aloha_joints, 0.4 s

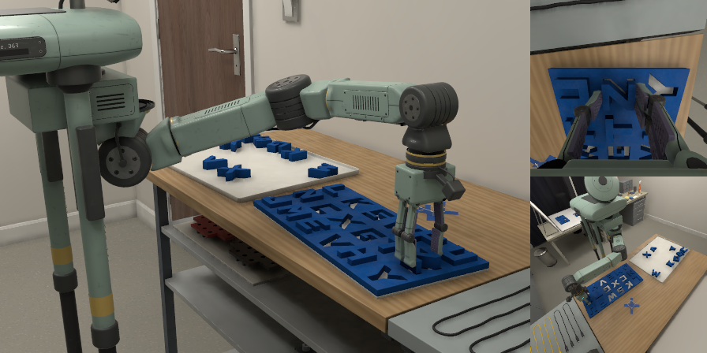R joints 27 107 91 65 74 96 4, 538 -543 48, 0 0 -100, -99 11 0, 50. Torso joints 540. Base. Camera -225 -1324 517, 49 82 -30, 86 -52 -2
[0.464, 1.870, 1.585, 1.131, 1.293, 1.683, 0.070, 0.42, 0.540, 0.000, 0.000, 0.000]

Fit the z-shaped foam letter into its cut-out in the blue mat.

[0.469, 1.869, 1.587, 1.131, 1.294, 1.682, 0.067, 0.42, 0.540, 0.000, 0.000, 0.000]
